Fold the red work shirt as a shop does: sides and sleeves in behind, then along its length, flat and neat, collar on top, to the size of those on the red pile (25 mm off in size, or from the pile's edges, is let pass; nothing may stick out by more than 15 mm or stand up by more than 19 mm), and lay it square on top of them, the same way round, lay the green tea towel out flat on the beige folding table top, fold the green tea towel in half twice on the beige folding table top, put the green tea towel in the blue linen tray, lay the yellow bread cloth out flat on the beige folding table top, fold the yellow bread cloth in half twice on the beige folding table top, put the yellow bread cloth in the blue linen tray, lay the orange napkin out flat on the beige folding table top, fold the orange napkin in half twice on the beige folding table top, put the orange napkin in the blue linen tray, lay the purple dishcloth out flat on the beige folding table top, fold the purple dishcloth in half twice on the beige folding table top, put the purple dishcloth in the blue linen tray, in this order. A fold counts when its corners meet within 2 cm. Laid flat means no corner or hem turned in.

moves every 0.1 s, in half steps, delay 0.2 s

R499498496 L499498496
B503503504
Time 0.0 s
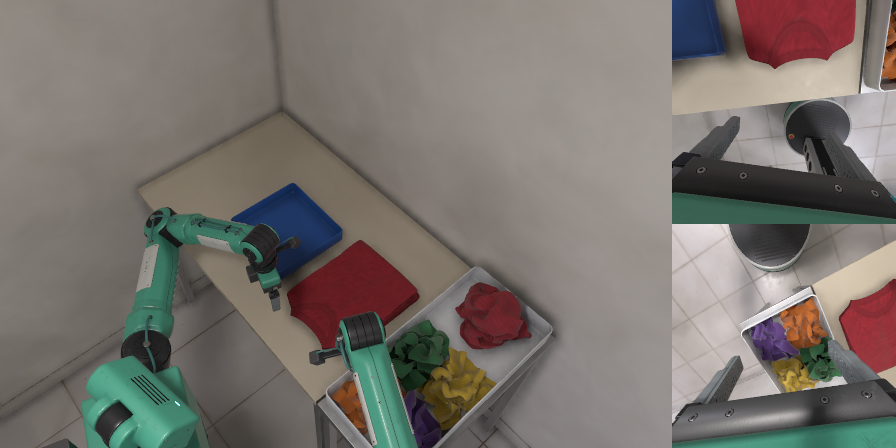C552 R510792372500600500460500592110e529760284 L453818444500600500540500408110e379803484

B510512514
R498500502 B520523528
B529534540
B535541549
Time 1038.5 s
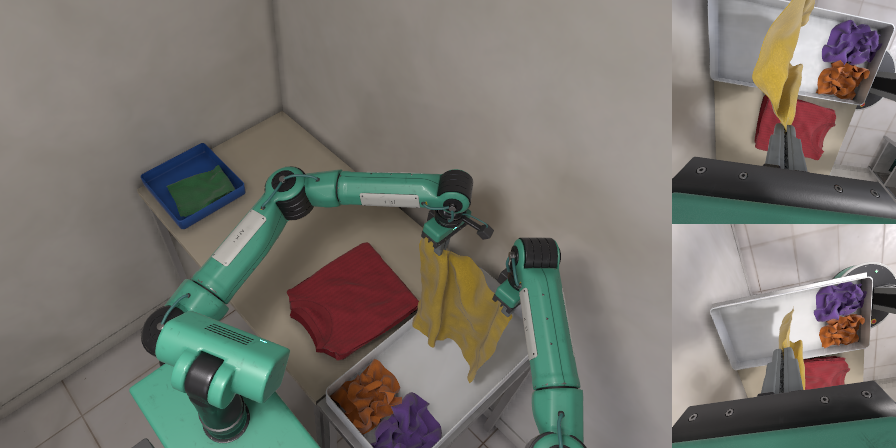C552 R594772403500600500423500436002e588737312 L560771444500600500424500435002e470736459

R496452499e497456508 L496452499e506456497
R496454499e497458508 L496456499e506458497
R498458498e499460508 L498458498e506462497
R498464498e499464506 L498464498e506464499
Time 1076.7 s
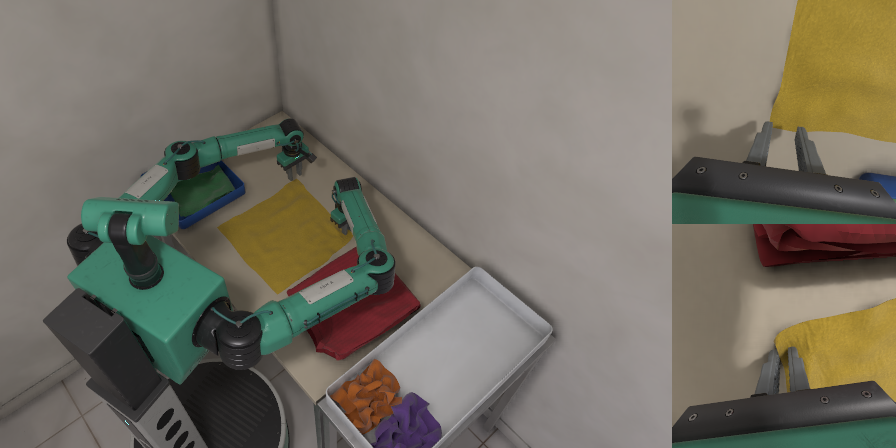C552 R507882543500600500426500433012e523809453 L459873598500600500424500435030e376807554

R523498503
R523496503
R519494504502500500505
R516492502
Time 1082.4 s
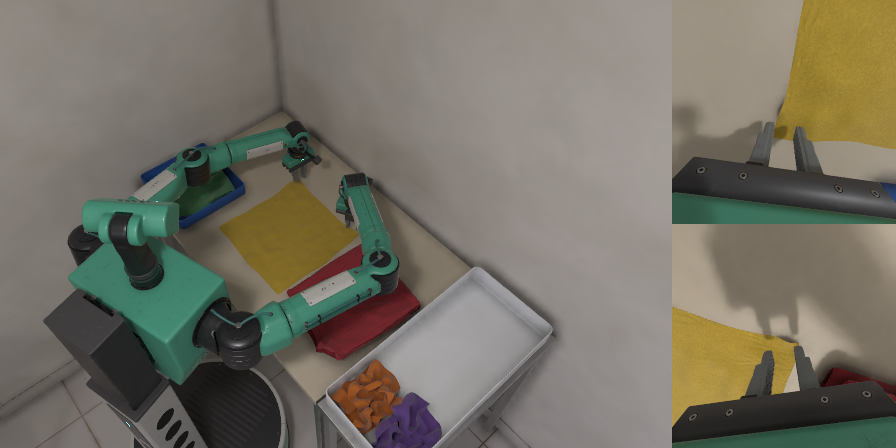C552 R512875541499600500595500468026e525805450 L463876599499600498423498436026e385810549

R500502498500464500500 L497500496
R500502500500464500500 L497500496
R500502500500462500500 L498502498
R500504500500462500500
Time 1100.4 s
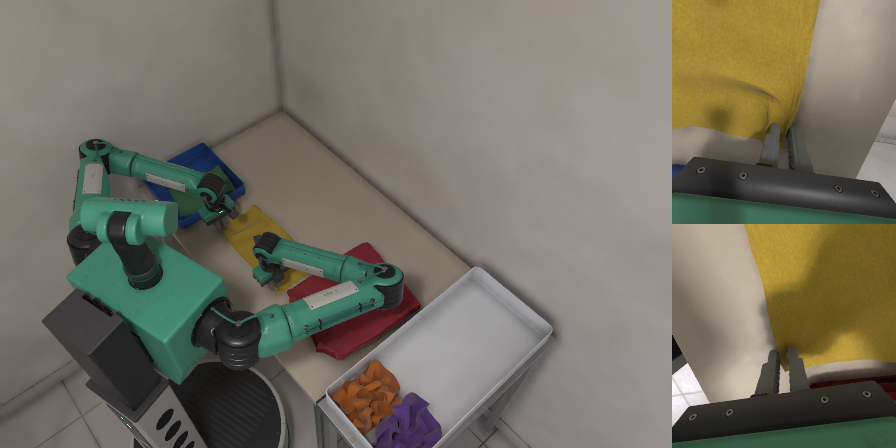C552 R447881485500600499577500564012e528811443 L397880542500600500424500435012e307810559

R488474489 L488480489
R491470495e499478508 L493476491
R496468503500502500500 L495474495500504500500
R499468508500506500503 L496474499500506500503
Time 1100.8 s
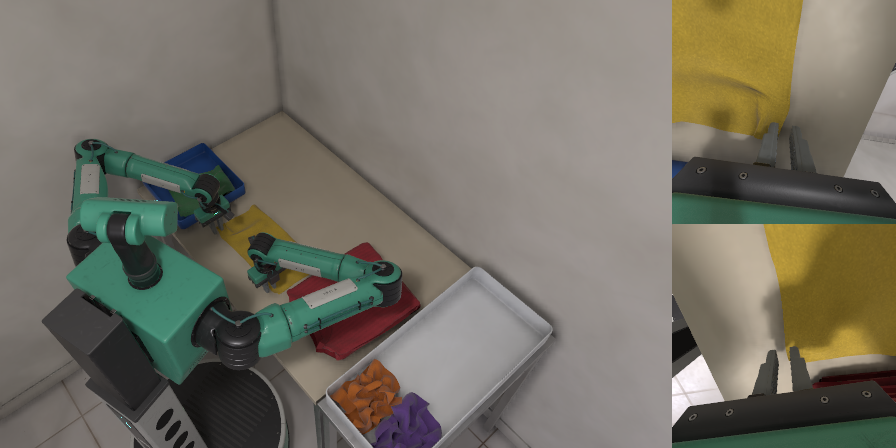C552 R444877482500600500577500564016e528808445 L395877540500600500424500435016e305808559

R502470514500512500500 L496476503500512500500
R502472518500516500500 L499478504500516500503
R503474522500518500500 L499480506500518500500
R504474526500520500505 L499482506500518500500
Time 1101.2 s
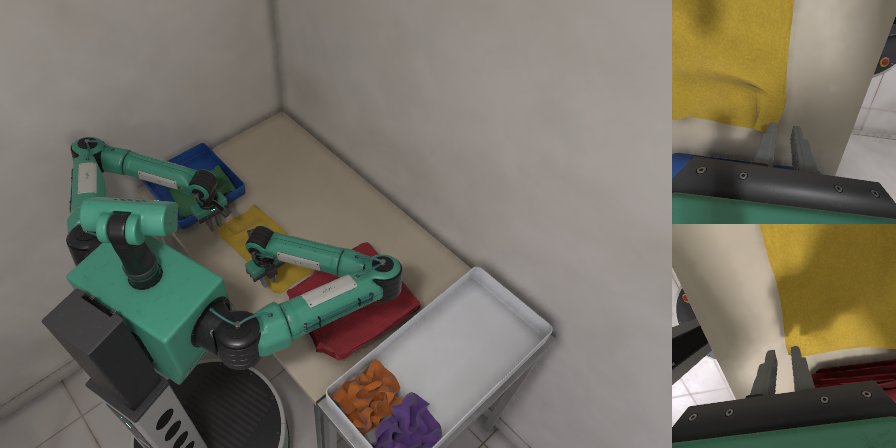C552 R444871484500600500579500561019e527805446 L394872540500600500421500439019e304807558

R504474526500520500500 L497482506500518500500e500484500
R505474525500518500500 L499482506500520500504
R505474525502518500500 L499480506500520500500
R505474525502520500504 L499482506500518500500
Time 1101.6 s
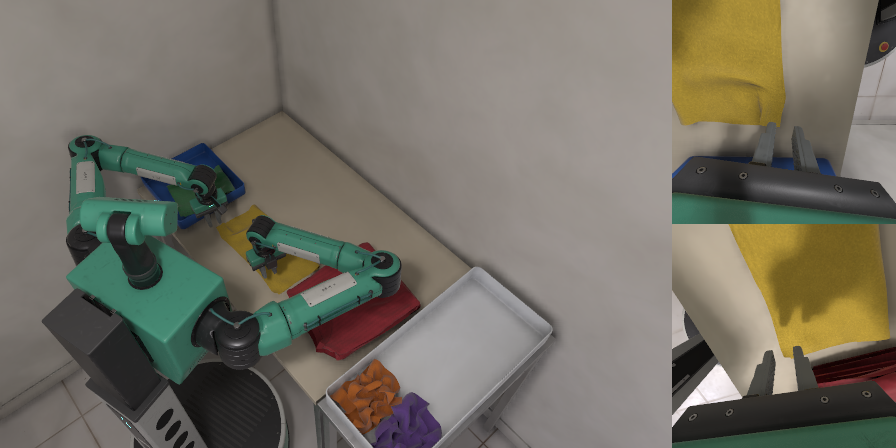C552 R445866490500600499587501549024e527803448 L394869541500600500413500450021e303804558

R505474525500520500500 L499482506500518500500
R505476525500518500500 L499482506502518500504
R505478524500516500500 L499482506502518500500
R502480518500514500500 L499486504500514500500
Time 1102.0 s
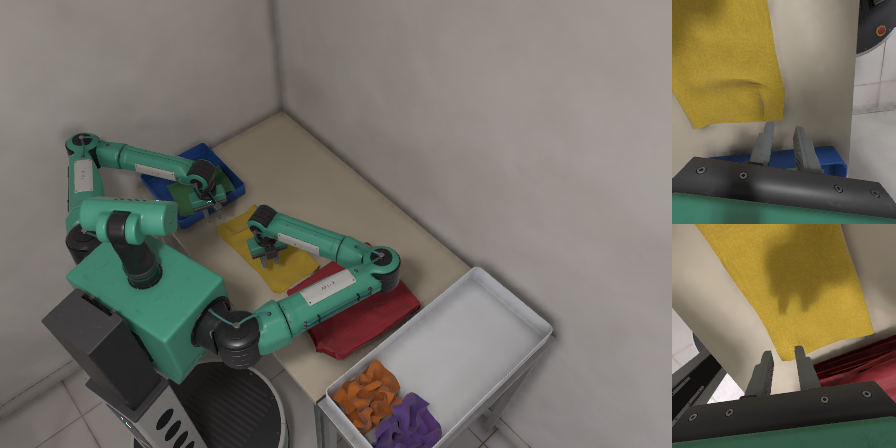C552 R446861495500600500593500536028e526800449 L394865543500600500407500462025e302802558

R502484512500510500500 L500490502500510500500
R501490508500506500505 L500492500500506500500
hold
R502498498502500500497
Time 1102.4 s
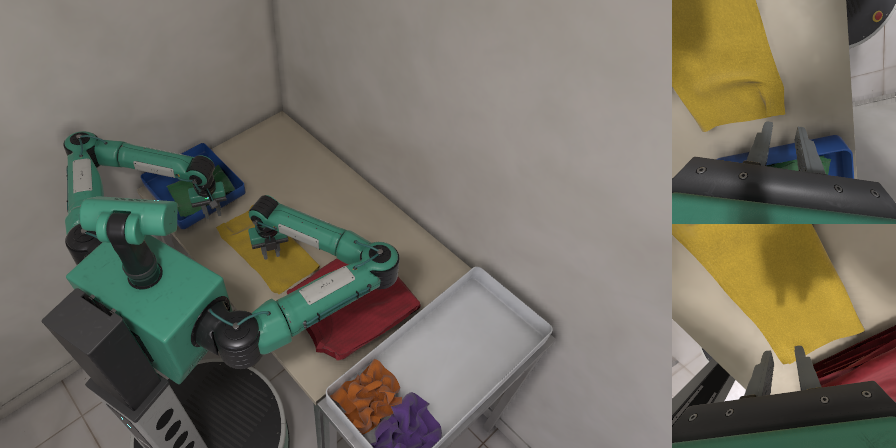C552 R446857500500600499596501526028e525798451 L393862545501600500404501473029e301801558

hold
hold
hold
hold
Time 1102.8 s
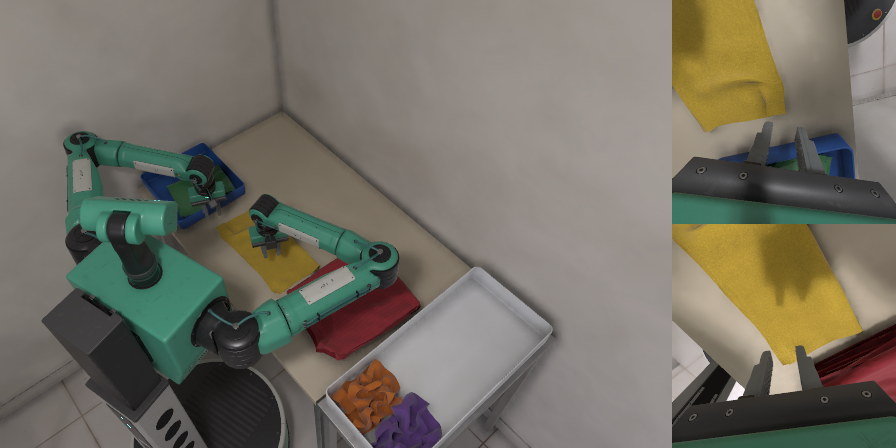C552 R447857500500600500597500526030e525798451 L393862545501600500404501473029e301801558

L502502498500498500500
L502504500500494500500
L504510501500488500500
L508516503500482500503
L513522504500476500500
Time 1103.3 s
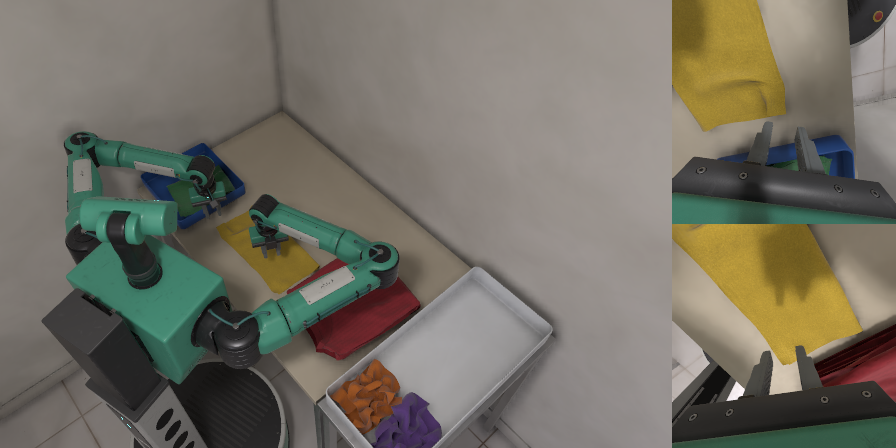C552 R447857500500600500597500526030e525798451 L394863545501600500405501469029e302801558

L513526506500472500493
L513528504502470500500
L511528505502468500500
L511528505500468500500
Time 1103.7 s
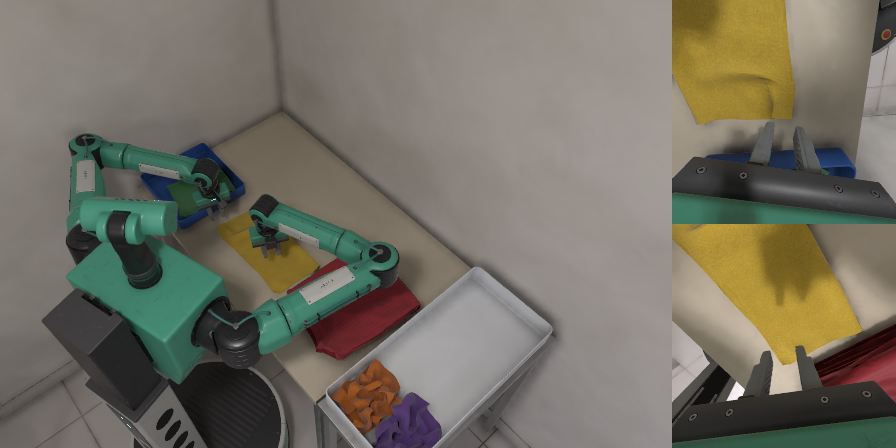C552 R447857500500600500597500526030e525798451 L396868546500600500411500454026e304803559

L510530503500472500500e517514504
L508532503500482500500
R500498498 L506530501500494500503
L504526497
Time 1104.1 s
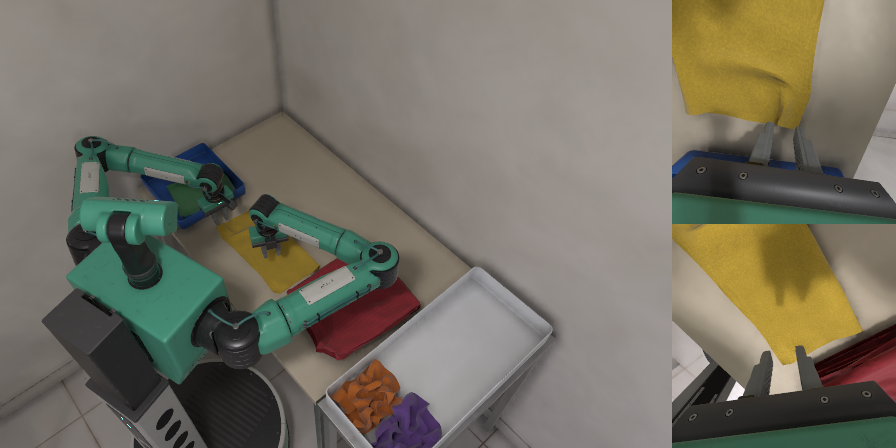C552 R447857500500600500597500526030e525798451 L398875548500600500423500436026e307807559

L501522496
L500514498502500500495
L500508498
hold
